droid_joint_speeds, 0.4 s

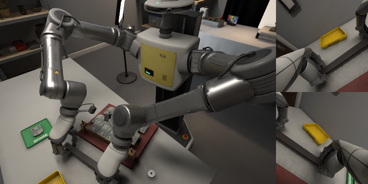R joints 114 41 -111 87 -96 46 -111, 688 -30 27, -1 0 -100, 99 12 -1, 17, tips 16 34 134, 26 68 135, 6 68 135, -11 46 60. L joints 112 60 -120 121 57 -54 105, 663 175 26, 0 0 -100, -99 -12 0, 17, tips 16 -33 134, 26 -66 135, 7 -66 135, -11 -46 60. Torso joints 556. Base. Camera 772 408 589, -58 -50 -64, -63 78 -4

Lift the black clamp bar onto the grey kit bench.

[-0.03, -0.02, -0.01, 0.00, -0.05, -0.02, 0.05, 0.97, 0.000, 0.000, 0.000, 0.000, 0.000, 0.000, 0.000, 0.000, 0.000, 0.000, 0.000, 0.000, -0.06, -0.01, 0.00, -0.01, -0.06, 0.00, 0.03, 0.98, 0.000, 0.000, 0.000, 0.000, 0.000, 0.000, 0.000, 0.000, 0.000, 0.000, 0.000, 0.000, 0.000, 0.000, 0.000, 0.000]
